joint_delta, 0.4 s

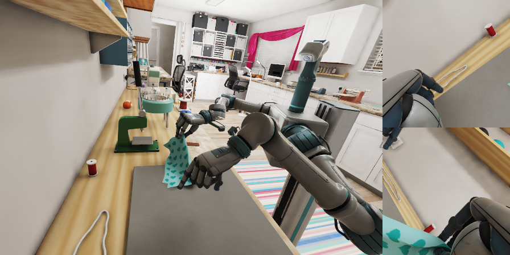R joints 95 17 91 103 13 52 -134, 545 216 126, 55 33 -76, 43 67 60, 0, tips 17 30 120, 22 45 118, 4 41 120, -8 28 64, -17 31 57. L joints 133 115 76 131 -88 -105 74, 415 474 114, 16 10 -98, -84 -50 -19, 64, tips 15 10 122, 15 -103 118, 6 -36 87, -9 -31 78, -18 -32 70. Torso joints 627. Camera 402 848 431, 13 -92 -37, -98 -19 11

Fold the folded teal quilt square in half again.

R511519485517522450468500t499508497i499496498m501497498r500500499l501500501 L513471465453539585346474t500480500i500517504m500500500r500500499l501500500
